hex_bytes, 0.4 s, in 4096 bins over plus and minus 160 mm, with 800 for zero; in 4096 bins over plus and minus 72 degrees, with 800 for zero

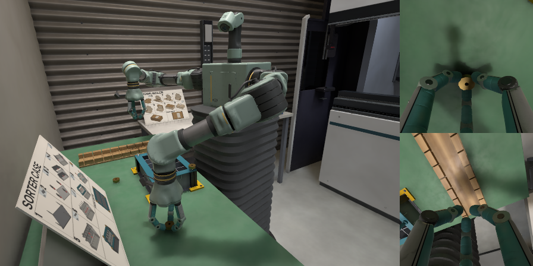R -347 276 1142, -1 100 0, 45 0 89, 14, tips 0 -15 147, 13 7 147, -13 7 146. L -102 452 519, -1 100 1, 7 -1 100, 20, tips 0 18 145, 15 -8 146, -17 -9 146. Base. Camera 472, -1 32 95, 100 3 0

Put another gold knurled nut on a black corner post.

800800800800800800E7480080080080080080080080080088190A64A802800687F6C800800800800800800800800800800800800
